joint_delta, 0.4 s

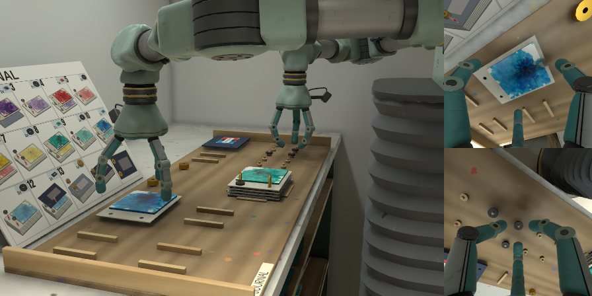R joints 70 58 -78 120 -138 110 115, 412 -280 50, 0 0 -100, -1 100 0, 42, tips 0 -29 146, 25 14 146, -25 14 146. L joints 88 26 -99 70 -119 97 -75, 605 187 58, 0 2 -100, 0 -100 -2, 130, tips 0 73 147, 63 -36 147, -63 -36 147. Torso joints 335. Base. Camera 201 937 325, 31 -92 -23, -95 -32 0

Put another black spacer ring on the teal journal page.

R486497498495492488505501t500499500i500500500m500500500 L500500500500500500500499t500500500i499500500m500500500 B500500500
